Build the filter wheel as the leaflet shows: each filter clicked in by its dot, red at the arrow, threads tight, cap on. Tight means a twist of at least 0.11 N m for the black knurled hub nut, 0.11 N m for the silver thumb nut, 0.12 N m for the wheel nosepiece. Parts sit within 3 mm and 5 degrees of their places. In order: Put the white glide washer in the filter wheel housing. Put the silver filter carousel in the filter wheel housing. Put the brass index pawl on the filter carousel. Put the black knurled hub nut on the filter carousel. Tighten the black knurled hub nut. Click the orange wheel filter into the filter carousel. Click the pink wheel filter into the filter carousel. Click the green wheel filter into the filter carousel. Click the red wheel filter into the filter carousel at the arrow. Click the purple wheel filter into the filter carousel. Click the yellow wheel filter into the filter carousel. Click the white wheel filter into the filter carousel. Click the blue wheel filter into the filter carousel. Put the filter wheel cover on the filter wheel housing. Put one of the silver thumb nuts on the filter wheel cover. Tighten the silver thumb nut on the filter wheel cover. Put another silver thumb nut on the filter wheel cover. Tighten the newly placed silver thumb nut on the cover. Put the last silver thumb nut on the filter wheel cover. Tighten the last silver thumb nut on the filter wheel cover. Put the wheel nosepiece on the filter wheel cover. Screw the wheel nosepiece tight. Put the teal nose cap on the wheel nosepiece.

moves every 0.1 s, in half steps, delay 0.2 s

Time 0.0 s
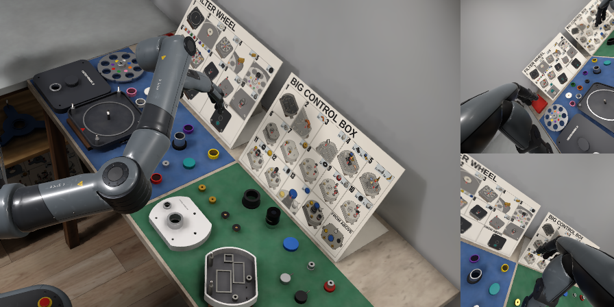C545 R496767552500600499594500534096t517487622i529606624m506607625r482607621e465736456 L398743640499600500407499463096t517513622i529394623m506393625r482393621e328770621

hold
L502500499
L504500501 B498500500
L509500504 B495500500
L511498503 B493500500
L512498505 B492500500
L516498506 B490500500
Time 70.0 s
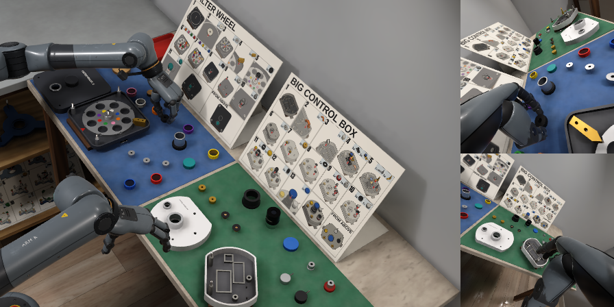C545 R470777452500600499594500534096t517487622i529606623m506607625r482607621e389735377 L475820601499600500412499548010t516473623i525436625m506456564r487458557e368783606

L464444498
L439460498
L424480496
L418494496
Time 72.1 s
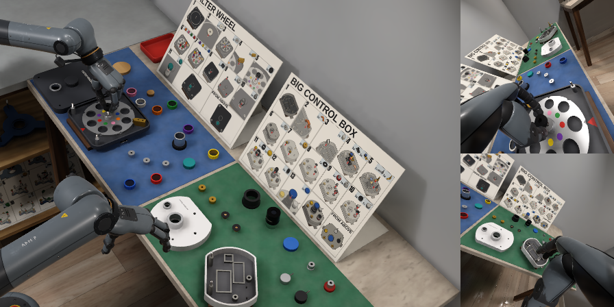C545 R470777452501600499594500534096t517487622i529606623m506607625r482607621e389735377 L433811599499600500412499548010t516473623i525436625m506455563r486457556e325769617

L503500497
L503502497
L502502499
L501502502
L500504500
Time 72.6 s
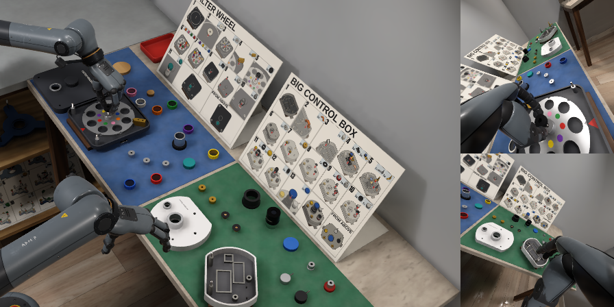C545 R470777452501600499594500534096t517487622i529606623m506607625r482607621e389735377 L434811598499600500412499548010t516473623i525436625m506455563r486457556e326770617

hold
L501502498t503492499
L502504499
L500506500
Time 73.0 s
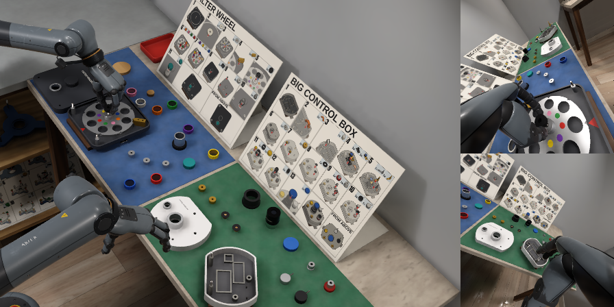C545 R470777452501600499594500534096t517487622i529606623m506607625r482607621e389735377 L434812598499600500412499548010t516473623i525436625m506455563r486457556e326770617

L500500500
hold
hold
hold
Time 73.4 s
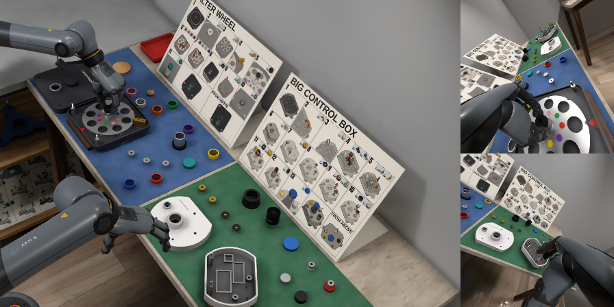C545 R470777452501600499594500534096t517487622i529606623m506607625r482607621e389735377 L434812598499600500412499548011t517474624i525437625m506455563r486457556e326770617

hold
hold
hold
L500500500
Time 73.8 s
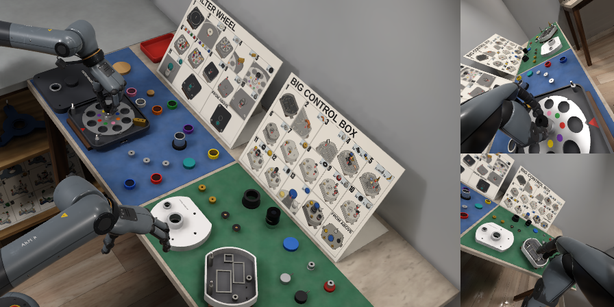C545 R470777452501600499594500534096t517487622i529606623m506607625r482607621e389735377 L434812598499600500412499548011t517474624i525437625m506455563r486457556e326770617

L498500501
hold
L500502500
hold
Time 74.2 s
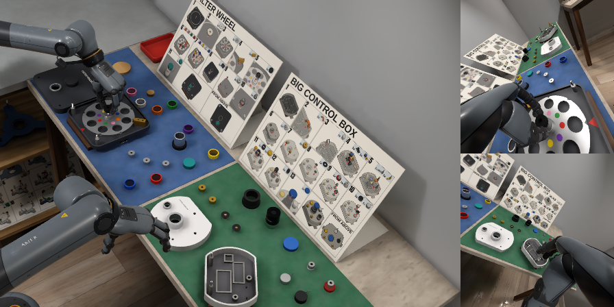C545 R470777452501600499594500534096t517487622i529606623m506607625r482607621e389735377 L434812598499600500412499548011t517474624i525437625m506455563r486457556e326770617

L500502500
hold
L499502498
hold
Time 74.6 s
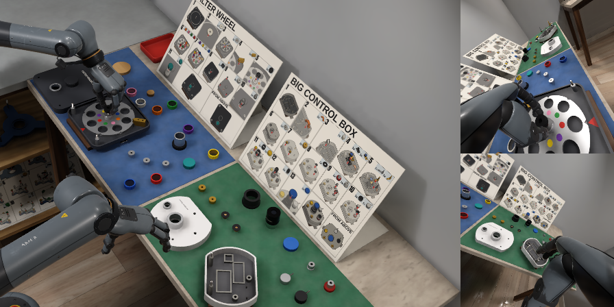C545 R470777452501600499594500534096t517487622i529606623m506607625r482607621e389735377 L434813598499600500412499548011t517474624i525437625m506455563r486457556e326770617

L500502500
hold
Lt501491497i499507498
hold
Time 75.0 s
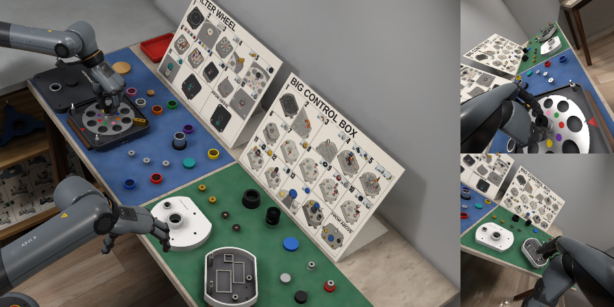C545 R470777452501600499594500534096t517487622i529606623m506607625r482607621e389735377 L434813598499600500412499548011t517474624i525437625m506455563r486457556e326770617

hold
hold
L500500500
L500502500
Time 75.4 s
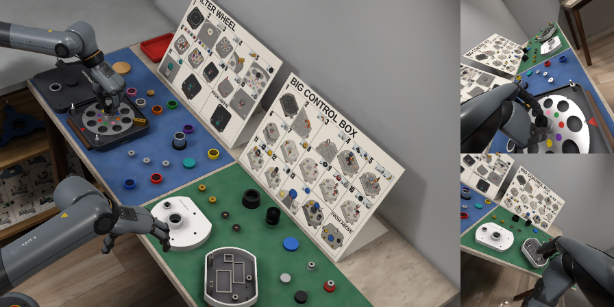C545 R470777452501600499594500534096t517487622i529606623m506607625r482607621e389735377 L434813598499600500412499548011t517473623i525437625m506455563r486457556e326770617

hold
L499504498
L499504498
L502504499
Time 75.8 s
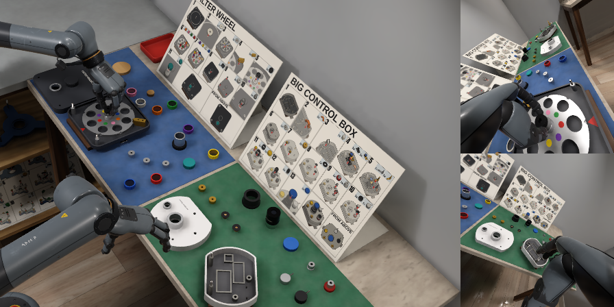C545 R470777452501600499594500534096t517487622i529606623m506607625r482607621e389735377 L434813598499600500412499548011t517473623i525437625m506455563r486457556e326770617

hold
L502502499
L500504500
hold
L500504500
L500506500
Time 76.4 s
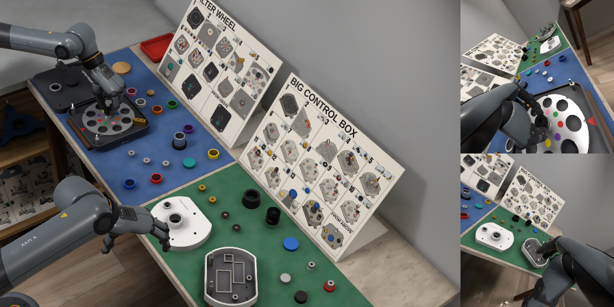C545 R470777452501600499594500534096t517487622i529606623m506607625r482607621e389735377 L434814598499600500412499548011t517474623i525437625m506455563r486457556e326771617

L500500500
hold
hold
hold
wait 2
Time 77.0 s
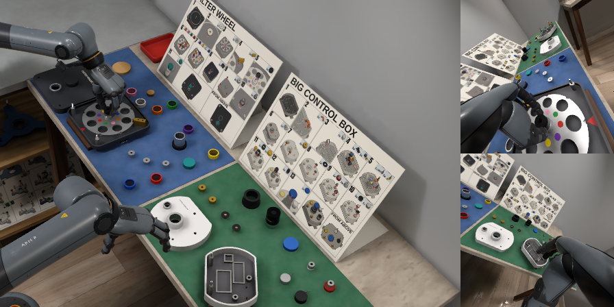C545 R470777452501600499594500534096t517487622i529606623m506607625r482607621e389735377 L434814598499600500412499548011t516474623i525437625m506455563r486457556e326771617

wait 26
L502500499500504500500
L502502499500516500500
L500502500500526500500
L501500502500530500500
L501502502500530500500
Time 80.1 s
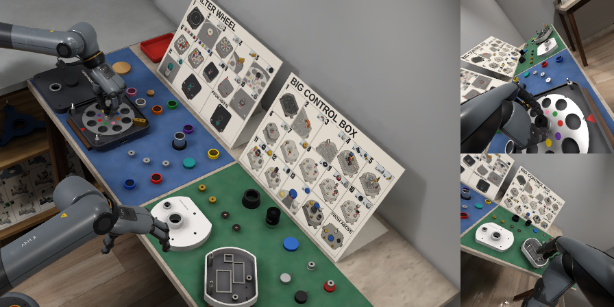C545 R470777452501600499594500534096t517487622i529606623m506607625r482607621e389735377 L434814598499600500416499555011t517474623i525437625m506455563r486457556e327772617

L501500502500532500500
L500500500500532500500t500492499
L500502500500530500500
L501502502500530500500
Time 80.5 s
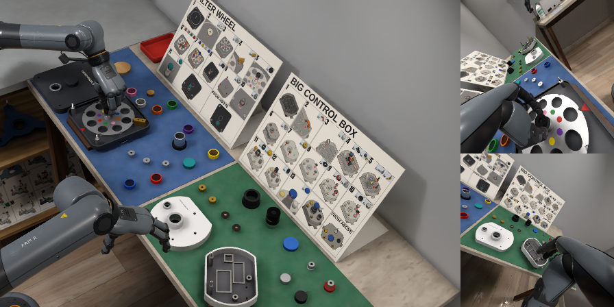C545 R470777451501600499594500534096t517487622i529606623m506607625r482607621e389735377 L434814598499600500431499573011t517473623i525436625m506455563r486457556e331775616

L501502502500530500500
L502502499500530500500
L500502500500530500500
L500500500500532500500
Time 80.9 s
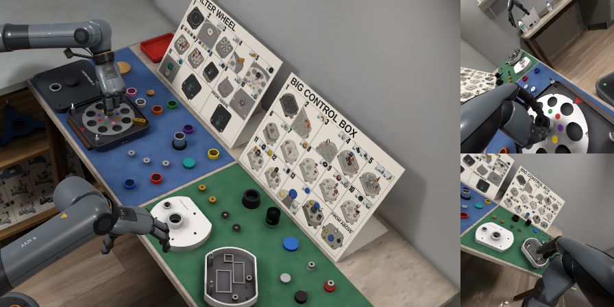C545 R470777451501600499594500534096t517487622i529606623m506607625r482607621e389735377 L434814598500600500449500586010t517473623i525436625m506455563r486457556e337778616

L501502502501532502500
L500502500501530502500
L502500499500530500500
L500500500500530500500
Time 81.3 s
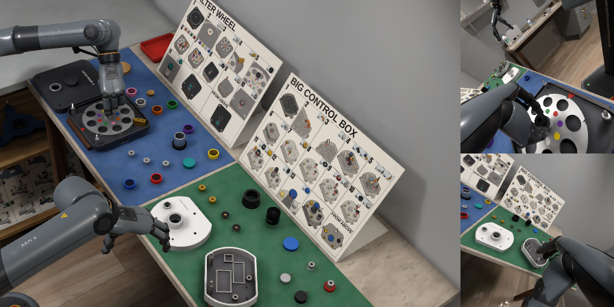C545 R470777451501600499594500534096t517487622i529606623m506607625r482607621e389735377 L434814598500600500471500596010t516472623i525436625m506455563r486457556e344780615

L500502500500530500500
L500502500500526500500
L500500500500516500500
hold
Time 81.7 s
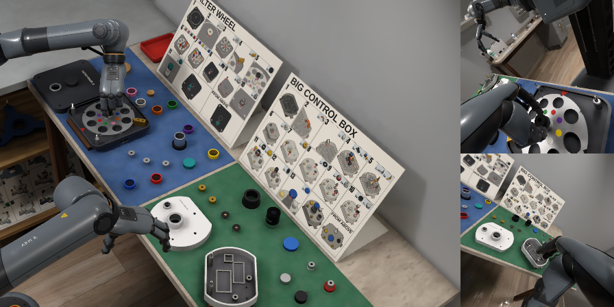C545 R470777451501600499594500534096t517487622i529606623m506607625r482607621e389735377 L434814598500600500493500600010t516472623i525436625m506455563r486457556e350781613

hold
L501502502502508499500
L500502500502534499500
L500502500500558500500
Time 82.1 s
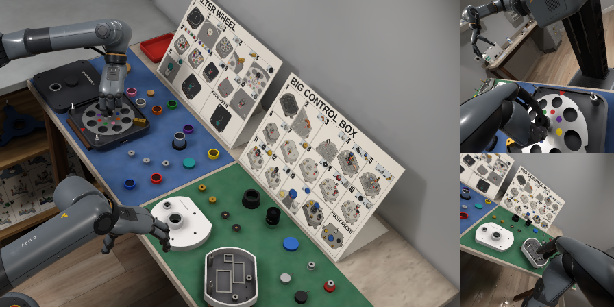C545 R470777451501600499594500534096t517487622i529606623m506607625r482607621e389735377 L434814598500600500499500600010t516472623i525436625m506455563r486457556e352781613

L500502500500564500500
L500500500500552500500
L500500500500538500500
L501500502500534500500
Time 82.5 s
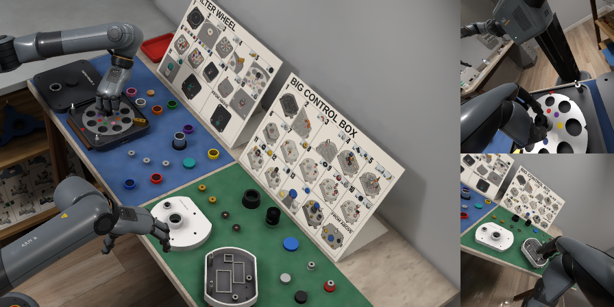C545 R470777451501600499594500534096t517487622i529606623m506607625r482607621e389735377 L434814597501600500537500593010t516472623i525435625m506455563r486457556e360781610

L501500502502532499500
L500502500502532499500
L500502500500532500500
L501500502500534500500
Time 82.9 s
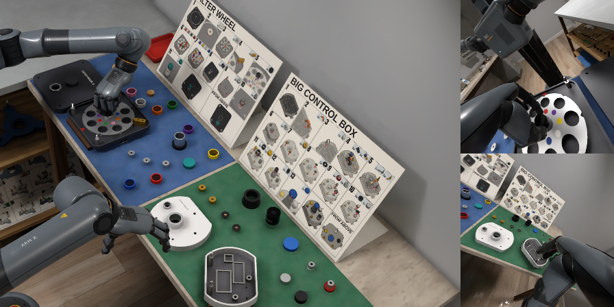C545 R470777451501600499594500534096t517487622i529606623m506607625r482607621e389735377 L434814597501600500560499580010t516472623i525435625m506455563r486457556e365775609

L501500502500536500500
L501500502500536500500
L500500500500536500500
L500500500500536500500
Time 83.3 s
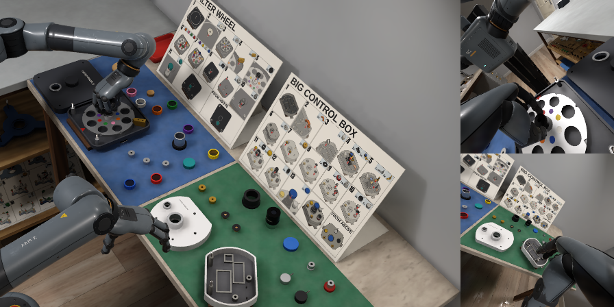C545 R470777451501600499594500534096t517487622i529606623m506607625r482607621e389735377 L434814597501600499579500562010t516472623i525435625m506455563r486457556e369765608

L501500502502538499500
L500500500502548499500
L498502501500558500500
L499502502500560500500
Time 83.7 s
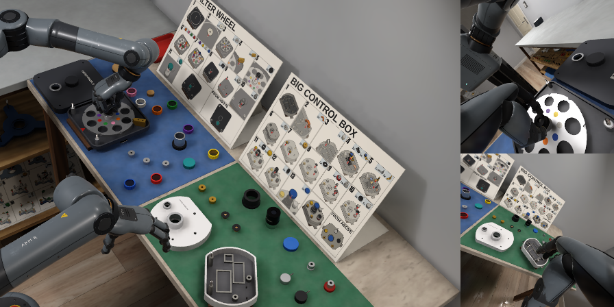C545 R470777451501600499594500534096t517487622i529606623m506607625r482607621e389735377 L434814597501600500593499537010t516472623i525435625m506455563r486457556e372758607

L501500502500542500500
Lt503494499i499510498
hold
hold
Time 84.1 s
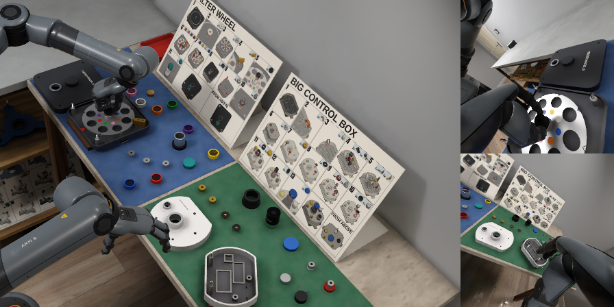C545 R470777451501600499594500534096t517487622i529606623m506607625r482607621e389735377 L434814597500600499600500502010t516472623i525435625m506455563r486457556e373752605

L500500500500500500500t502494499i499508498
Lt501498500i500503499
Lt499500500i500499500
Lt500501500i500499500
Lt500502500i500498500
Li500498500
Lt500504500i500495500m500500501r500500501
L500500500t501503500m500501505r500501505
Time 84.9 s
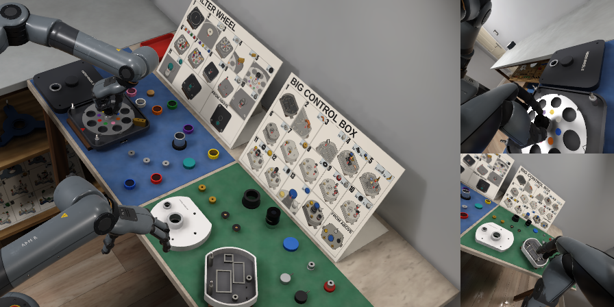C545 R470777452500600499594500534096t517487622i529606623m506607625r482607621e389735377 L434814597500600499600500502013t516474624i525433626m506455563r486457556e373752605

Lm500500506
Li500500499m500500506r500501505
Lm500500506r500501505
Lm500500505r500501505
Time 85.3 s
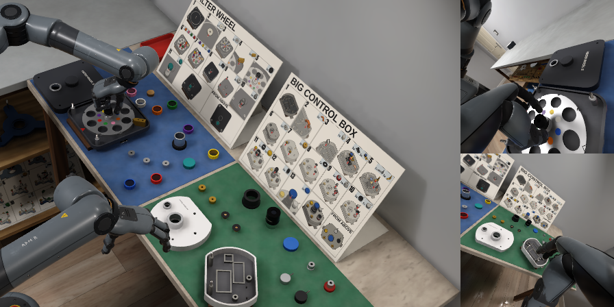C545 R470777452501600499594500534096t517487622i529606623m506607625r482607621e389735377 L434814597500600499600500502018t516477624i526429626m506456568r487458561e373752605

hold
L500500500m500500502
hold
hold
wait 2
